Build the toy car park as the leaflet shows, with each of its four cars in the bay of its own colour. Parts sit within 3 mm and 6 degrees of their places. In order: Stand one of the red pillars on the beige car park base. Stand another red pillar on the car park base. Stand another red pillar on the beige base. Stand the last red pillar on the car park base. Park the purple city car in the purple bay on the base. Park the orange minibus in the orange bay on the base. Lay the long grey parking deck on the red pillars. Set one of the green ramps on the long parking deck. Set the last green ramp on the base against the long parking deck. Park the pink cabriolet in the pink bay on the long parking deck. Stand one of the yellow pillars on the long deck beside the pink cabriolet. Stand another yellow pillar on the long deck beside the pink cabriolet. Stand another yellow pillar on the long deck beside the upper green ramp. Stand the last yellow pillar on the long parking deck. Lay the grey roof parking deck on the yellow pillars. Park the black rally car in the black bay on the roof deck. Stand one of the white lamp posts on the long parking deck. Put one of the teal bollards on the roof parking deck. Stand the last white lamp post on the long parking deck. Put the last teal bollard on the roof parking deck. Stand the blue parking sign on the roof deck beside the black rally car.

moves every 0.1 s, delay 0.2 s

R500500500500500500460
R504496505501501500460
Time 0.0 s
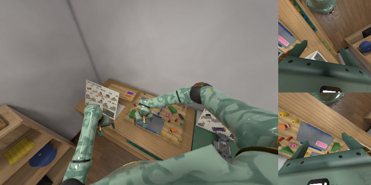C546 R508663332499600500403499476110e568569320 L445652315501600500403501475110e443610243 E485547

R509490513503502501460
R516482524506503501460
R523474535508505501500
R527471539509506501500
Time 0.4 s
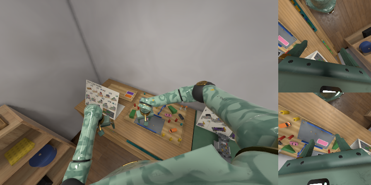C546 R511660336499600503402499478070e570567320 L445652315501600500403501475110e443610243 E485547

R527471540509506501500
R522475534508505501500 L500499499
R516481525506504501500
R509489514
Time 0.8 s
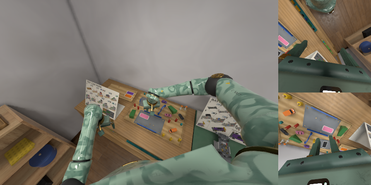C546 R522648353498599516401500486030e581559321 L445652315501600500403501475110e443610243 E485547

R504496505
hold
hold
hold
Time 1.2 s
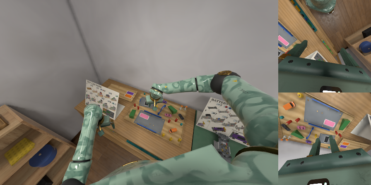C546 R526644358498598520401500489030e585555321 L445652315501600500403501475110e443610243 E485547

hold
hold
R499500499
hold
R500499499
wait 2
Le488500500
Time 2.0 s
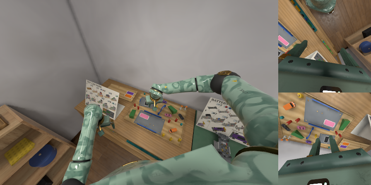C546 R525644358498598520401500489030e585555321 L445652315501600500403501475110e443610243 E485547

Le470499502
Le458496504
Le454492506
L500500500e454487509
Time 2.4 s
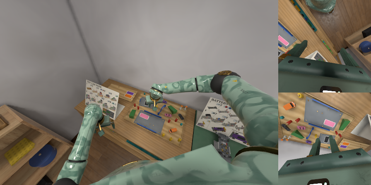C546 R525644358498598520401500489030e585555321 L445652315500600500403500475110e433609244 E485547

Le455483512
L500500499e457479514
Le460476515
L500499499e465473517
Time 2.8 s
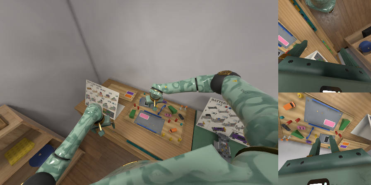C546 R525644358498598520401500489030e585555321 L445652315500600501403500475110e418605247 E485547

L500499499e469471519
Le473470520
L500500499499500499500e477469520
Le481468521
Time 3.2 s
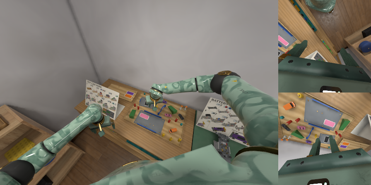C546 R525644358498598520401500489030e585555321 L445652315500600501403500475110e403594255 E485547

Le484467521
Le488467521
Le492466521
L500499499e496466521
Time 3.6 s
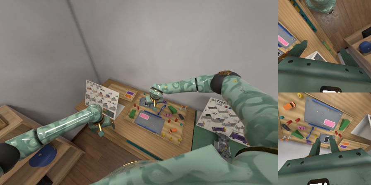C546 R525644358498598520401500489030e585555321 L445652315500600500403500475110e395580264 E485547

L500499499500499499500e499466521
Le501474517
hold
hold
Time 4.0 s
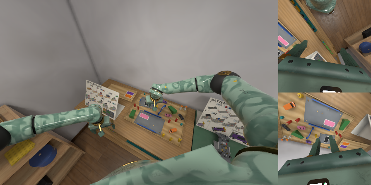C546 R525644358498598520401500489030e585555321 L445652315500600501403501474110e393566273 E485547

R500499499501500500500
hold
hold
L500499500
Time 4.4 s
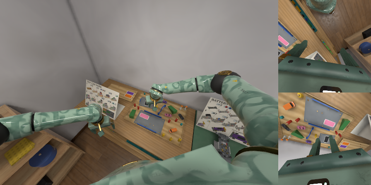C546 R525644358498598521401500489030e585555321 L445652315501600501403501475110e393563275 E485547

hold
Re501502500 Le499500501
hold
R500499500e502503500 Le498502501
Re503504501 Le498503501
Re503504501 Le497505501
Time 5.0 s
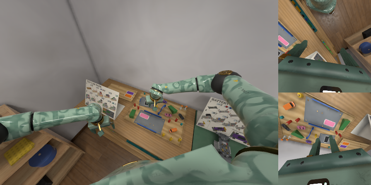C546 R525643358498598521401500489030e585555321 L445651315501600500403501475110e393562275 E485547

Re503504501 Le497504501
Re503505501 Le497504501
Re503505501 L500499499e497505501
Re503506501 Le497506501
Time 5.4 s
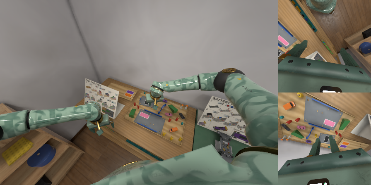C546 R526639358498598521401500489030e586552321 L445647315501600501403501475110e392559275 E485547

R500499500e504506501 L500499500e497506501
Re504507501 Le497507501
Re504507501 Le496507501
Re504508501 Le496507502
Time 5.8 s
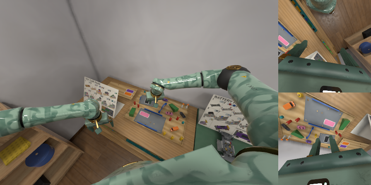C546 R526633357498598521401500489030e588549321 L445641314501600501403501475110e390556275 E485547

Re504508501 Le496507502
R500499500e504508501 Le496508502
Re504509501 L500499500e496508502
Re504510501 Le496509502
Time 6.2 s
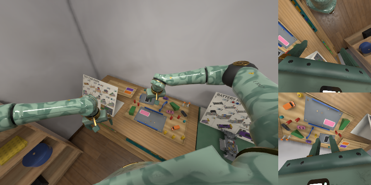C546 R526625357498598521401500489030e590545320 L445633314501600501403501475110e388551275 E485547

R500499500e504510501 Le496509502
Re504511501 Le497509502
Re503511501 Le497508502
Re503510501 Le497508502
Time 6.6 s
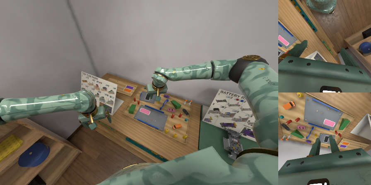C546 R526615355498598521401500489030e592540320 L445623312501600501403501475110e387545274 E485547

Re503510501 Le497509502
Re503511501 Le497509502
Re502511501 Le497508502
Re502511501 Le498508502
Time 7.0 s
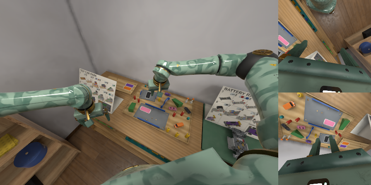C546 R526606354498598521401500489030e594535319 L446614311501600501403501474110e385540273 E485547

Re502509501 Le498507502
R500500500500501500500e502510502 Le498507502
Re502512502 Le498508503
Re502512502 Le498509502
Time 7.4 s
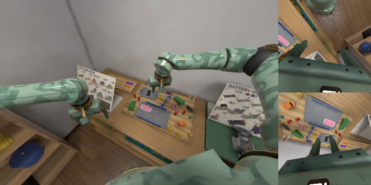C546 R527597352498598521401500488030e596530317 L446605309501600501403501474110e385534272 E485547

Re502512502 Le498509502
Re501512502 L501499500e498509502
Re501511502 Le498507502
R500500500e501511502 L500500500e499507502
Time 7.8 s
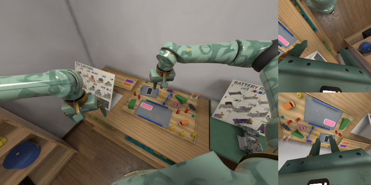C546 R528587349498598521401500489030e598526315 L447595306501600501403501475110e384528270 E485547

Re501510502 Le499508502
Re500510502 Le499507502
R500500500e500512502 Le499508502
Re500511502 Le499508502
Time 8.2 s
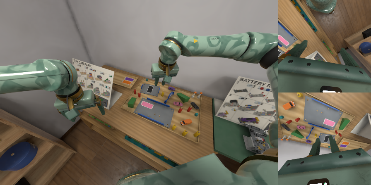C546 R528579347498598521401500489030e599522313 L448586304501600501403501474110e384523268 E485547

R500500500e500510502 L500500500e499507502
Re500511502 Le499507502
Re500510502 Le499507502
Re499508502 Le500506502
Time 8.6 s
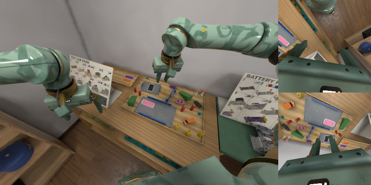C546 R529570344498598521401500489030e600518311 L448578301501600501403501474110e384517265 E485547

Re499507502 Le500505501
L500501499
Re499506502 L500501500e500504501
R500500500e499506502 Le500504501
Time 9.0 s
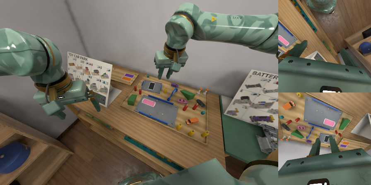C546 R530563341498598521401500489030e601515309 L449571298501600501403501474110e384513263 E485547

Re499506502
R500501500e500503501 Le500502500
Re501502500
hold
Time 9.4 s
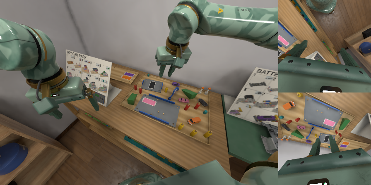C546 R530559340498598521401500489030e601513308 L449567297501600500403501474110e385510262 E485547

hold
hold
R502501500500501500506
R511507501500508500500
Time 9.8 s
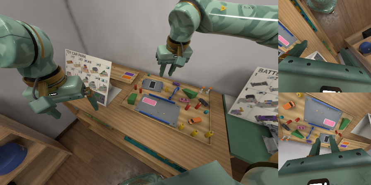C546 R530558339498598521401500489030e601512308 L449566296501600500403501474110e385509261 E485547

R523515501501517500500
R535523501503527500500
R545529501503535499500
R551534501503537499500
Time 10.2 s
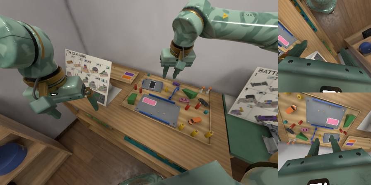C546 R537563340501598522400500507036e604515306 L449566296501600500403501474110e385509261 E485547

R554536501503536498500
R556536501503537497500
R556536500502539497500
R555536500502537497500
